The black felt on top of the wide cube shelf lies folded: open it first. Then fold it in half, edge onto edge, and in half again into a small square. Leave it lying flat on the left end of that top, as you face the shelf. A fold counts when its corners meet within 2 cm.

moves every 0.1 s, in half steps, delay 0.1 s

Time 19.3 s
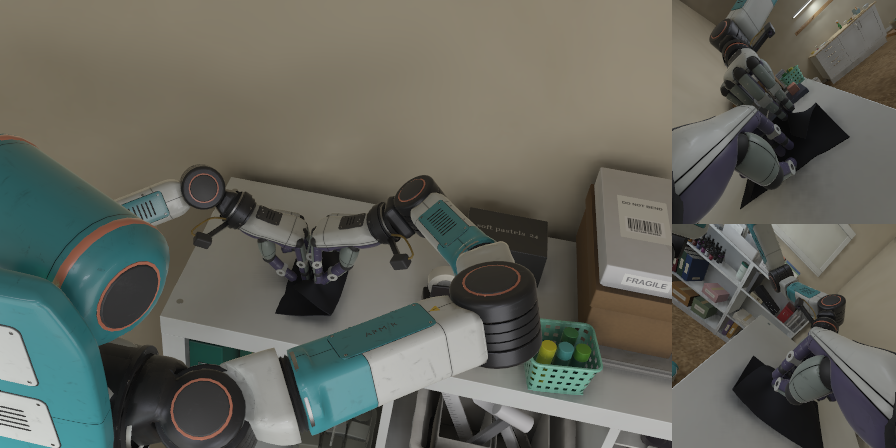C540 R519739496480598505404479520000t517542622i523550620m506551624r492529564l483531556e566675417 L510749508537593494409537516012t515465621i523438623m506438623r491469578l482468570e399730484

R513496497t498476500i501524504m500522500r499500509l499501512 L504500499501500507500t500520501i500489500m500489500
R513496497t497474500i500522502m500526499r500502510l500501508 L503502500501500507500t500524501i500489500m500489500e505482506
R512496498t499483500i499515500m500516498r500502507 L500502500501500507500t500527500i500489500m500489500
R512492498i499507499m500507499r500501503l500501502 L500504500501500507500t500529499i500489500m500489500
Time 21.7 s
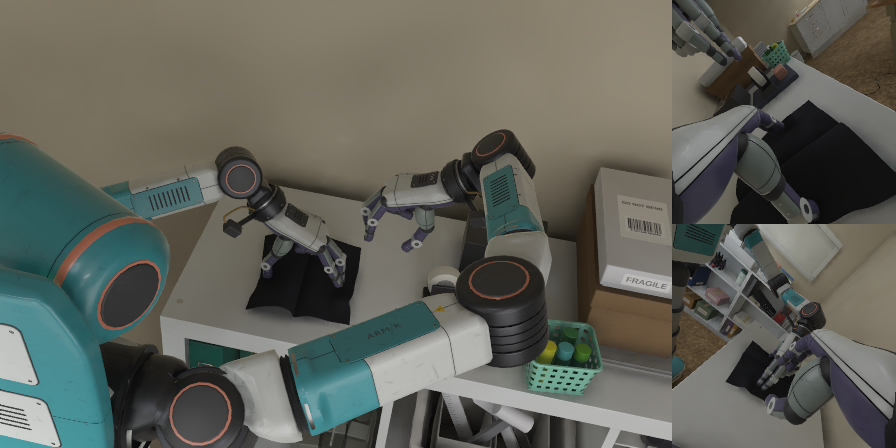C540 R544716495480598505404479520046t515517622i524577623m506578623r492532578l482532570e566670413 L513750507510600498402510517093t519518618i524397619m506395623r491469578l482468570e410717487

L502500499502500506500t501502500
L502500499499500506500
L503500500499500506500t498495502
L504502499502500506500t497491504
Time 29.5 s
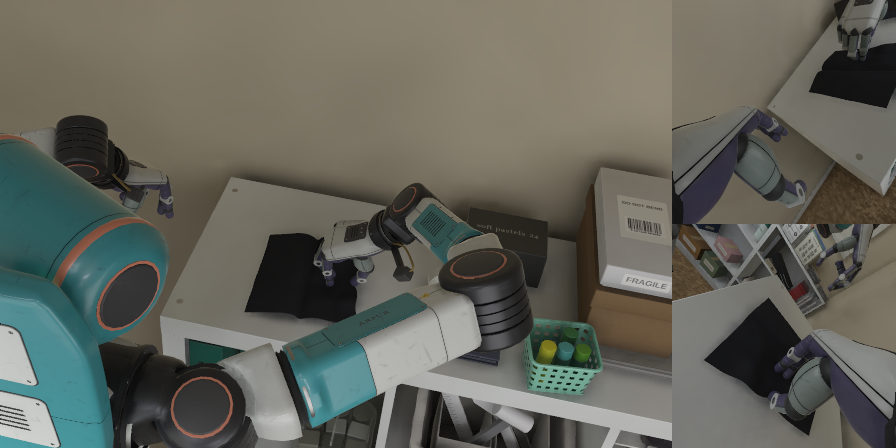C540 R527750507500597523401496515024t513524622i524563623m506563623r492532578l482532570e563675422 L447726508499600499450498414069t515495622i524410623m506410623r492469578l482468570e356702485

R494504499t502506500m500495500 L478498495501464502500
R492504499t502507500m500495500 L476500496501462502500
R492504499t502507500m500495500 L479498497502466499500
R493504498t501507500m500495500 L483498496500474500500e503488503
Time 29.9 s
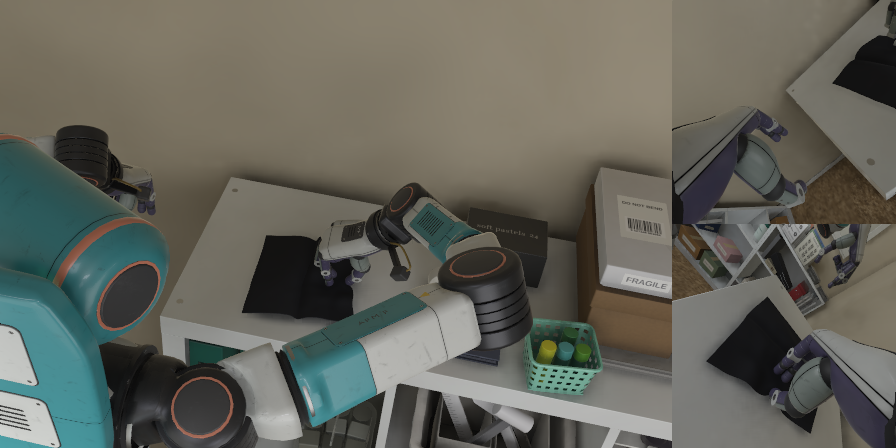C540 R526750508500597523401496515015t514528622i524560622m506556623r492532578l482532570e563675422 L442726507499600500476500403069t515495622i524410623m506410623r492469578l482468570e357702486

R493504498t501507499m500495500 L490498498500484500500e500482503
R493504501t502508499m500495500
R493502501497498497500t502508499m500495500 L498500501500498500500
R492498499497498490500i500504501m500496500
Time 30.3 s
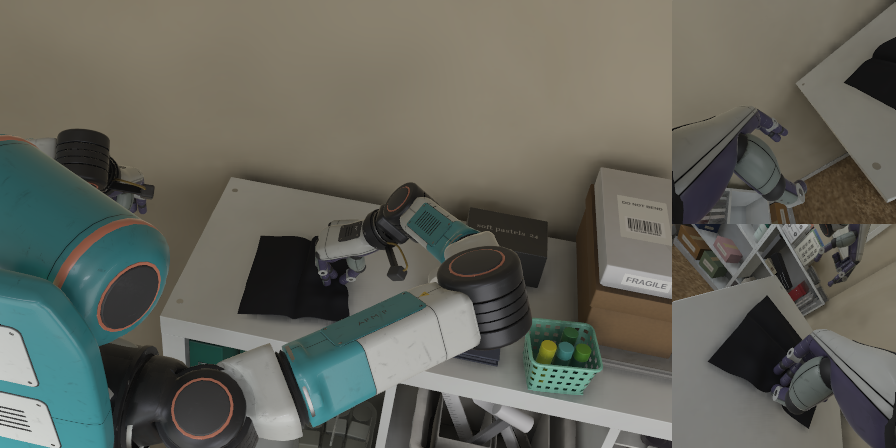C540 R525750508500597523401497515006t513533622i524559622m506550623r492532578l482532570e563675423 L441726507500600500485500401069t515495622i524410623m506410623r492469578l482468570e357699486

R489492499496500483500t501506500
R487484500496500477500t501505500
R488480502497500471500t501506500
R488480502496500470500t500506499
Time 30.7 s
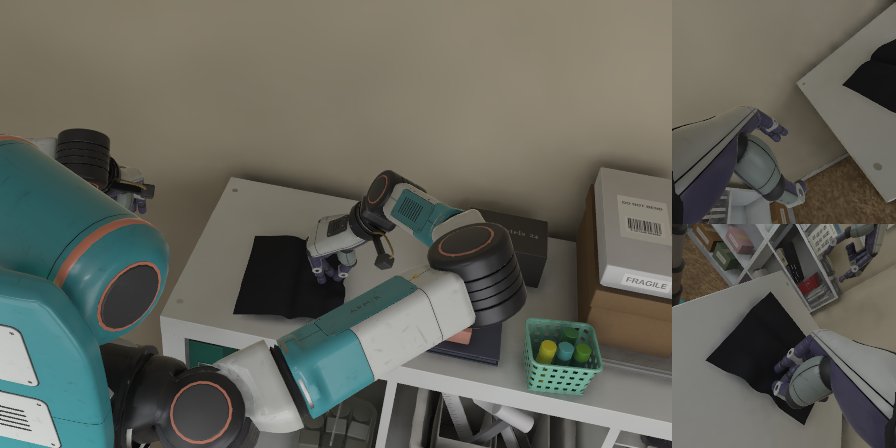C540 R524748508514597520402511514002t515539623i524563623m507549624r492532578l482532570e560669426 L441726507500600500486500401069t515495622i524410623m506410623r492469578l482468570e357699486

R484480503496500470500t500507499
R480482501496500470500t500507499
R474482500496500470500e453450531
R470482504496500470500t500504499i500498500m499500499e452460532
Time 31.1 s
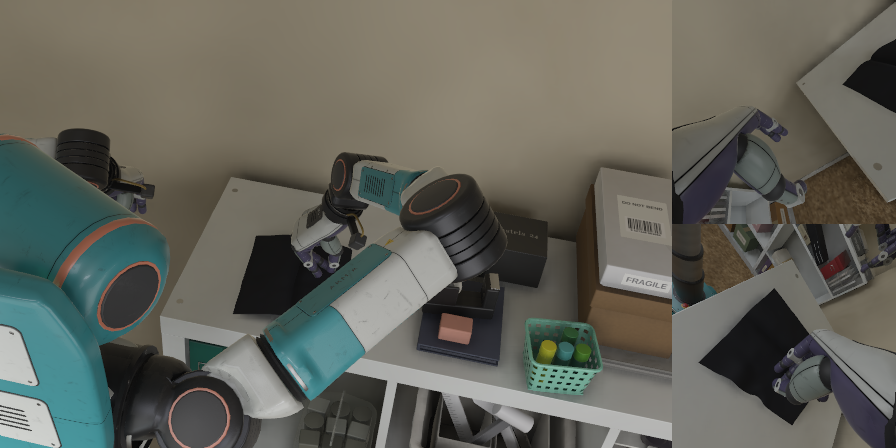C540 R521744508536592517407534514000t515542623i524563623m507550624r492532578l482532570e551656431 L441726507500600500486500401069t515495622i524410623m506410623r492469578l482468570e357699486

R464484504496498470500t500508496i500495499m499498497r500499498l500500499e451470535
R461486503494498471500t500506497i500496499r500499496l501499497e463490533
R457488505495500473500l501499496e483520535
R455498506497500474500r500499496l501499496e498550538
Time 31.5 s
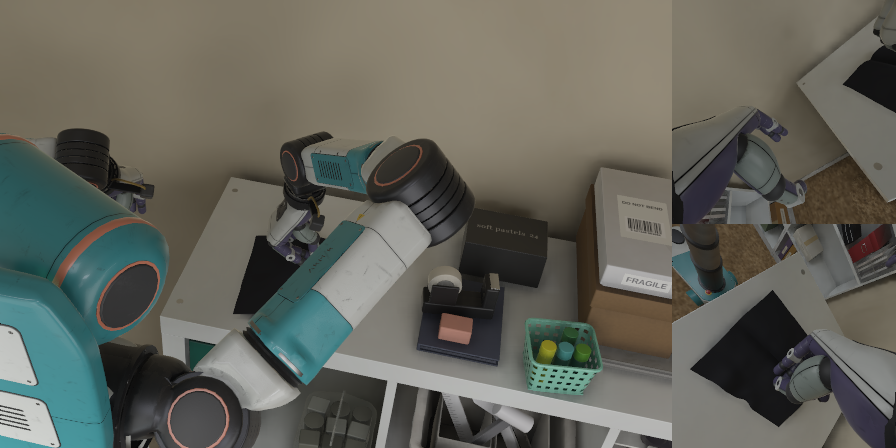C540 R513740509555582514417554511000t516545622i524559622m506552623r492531576l482532568e542650439 L440726507500600500486500401069t515495622i524410623m506410623r492469578l482468570e357699486

R461502506498500478500r500499496l501500497e501558536
R468502506497500484500r500499496e501558530
R478500502500500490500r500499496l501500499e501542520
Rr500500497e502522509 L500498497
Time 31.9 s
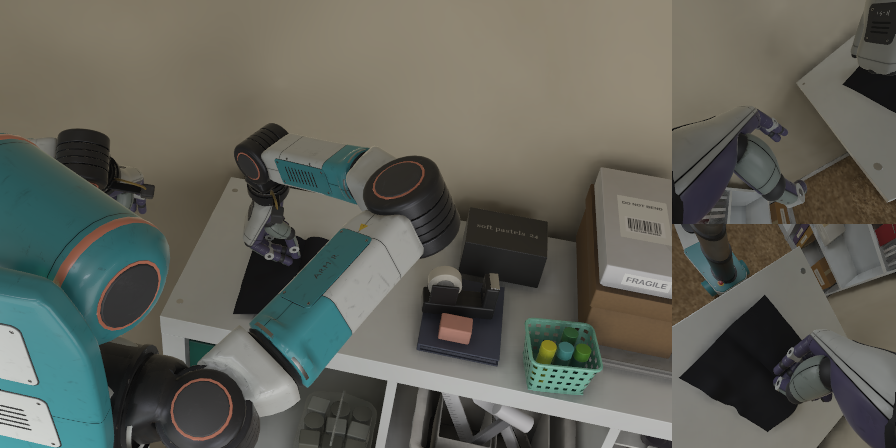C540 R506740510567573512426566510000t516545622i524559622m506552623r492530572l483531564e541662446 L441726507500600500486500401069t515495622i524410623m506410623r492469578l482468570e357699486

hold
hold
hold
hold
R507488499501506504500m500497499 Lt500499500i500501500m500501499
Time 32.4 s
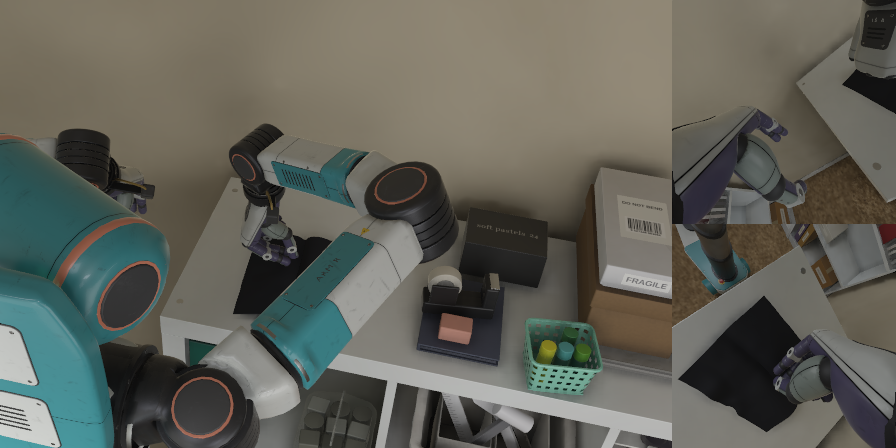C540 R506740510568573512426567510000t516545622i524559622m506552623r492530571l483531564e542664447 L441726507500600500486500401069t515495622i524410623m506410623r492469578l482468570e357699486

R520474499502514512500t500495500i500506501m500505500r499500501l500500502 L502500499500502500500t500495500i500504500m500505499
R530462499504520517500t499480501i500516501m500515500r499501503l500501505 L517502499500508500500t500492500i500507500m500508500
R536456496504524520500t499470501i500522501m501526501r499502504l499501506e528478459 L534504500500516500500t500490500i500510500m500510500
R539454497504528523500t499473500m500525500r500501503l500501506e527478457 L552506501500526500500t500491500i500506500m500510500
